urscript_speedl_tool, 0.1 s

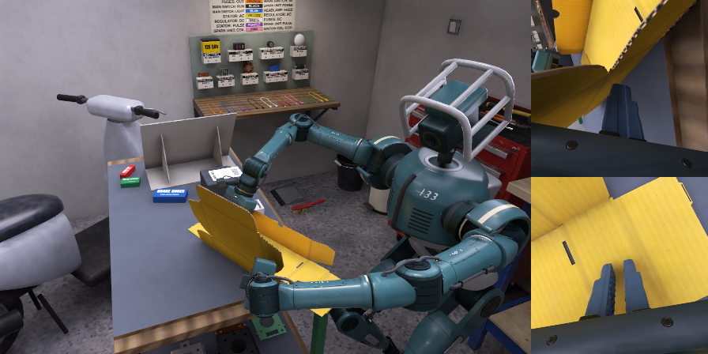R -115 716 954, -41 86 -29, -57 1 82, 12. L -16 675 700, -9 53 84, -25 81 -54, 0. Base. Camera 1596, 0 49 87, 100 -1 0

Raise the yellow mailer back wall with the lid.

speedl(in_tool([0.000, 0.070, 0.000, 0.00, 0.00, 0.00]), a=5) # right
rq_move(227) # right
speedl(in_tool([0.000, 0.000, 0.000, 0.00, 0.00, 0.00]), a=5) # left
rq_move(255) # left
set_base([0.000, 0.000, 0.00])
